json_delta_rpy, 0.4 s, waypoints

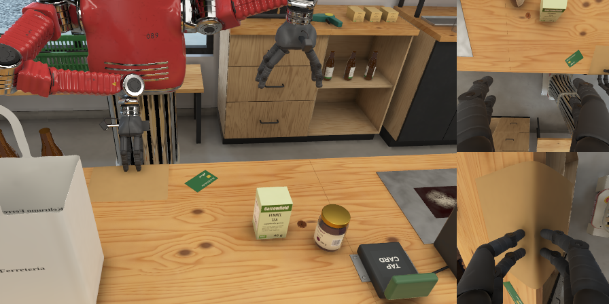R 403 -8 2, 54 0 -84, -84 0 -54, 24, tips 18 -20 147, 18 20 146, -18 20 146, -18 -21 147. L 459 413 308, 0 0 -100, 0 -100 0, 126, tips 18 74 147, 18 -74 147, -18 -74 147, -18 74 147. Camera 1302 134 730, -79 13 -60, 12 99 5

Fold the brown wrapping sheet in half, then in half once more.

{"right": {"position": {"x": 0.2, "y": 0.3, "z": -4.9}, "rotation": {"roll": -0.2, "pitch": -12.4, "yaw": 0.1}, "thumb": {"thumb_x": 0.0, "thumb_y": -0.3, "thumb_z": 0.0}, "index": {"index_x": 0.0, "index_y": 0.0, "index_z": -0.2}, "middle": {"middle_x": 0.0, "middle_y": -0.2, "middle_z": 0.1}, "ring": {"ring_x": 0.0, "ring_y": 1.9, "ring_z": -0.2}}, "left": {"position": {"x": 0.5, "y": 0.2, "z": -0.3}}}
